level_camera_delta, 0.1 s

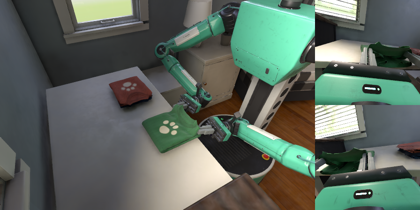R 89 590 635, -77 -25 -58, -59 -3 80, 5. L 178 590 491, -92 -24 -31, -33 3 94, 4. Base. Camera 628, 0 67 74, 100 0 0

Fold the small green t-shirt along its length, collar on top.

R500500500500500501502 L500500500500500501502 B500500500
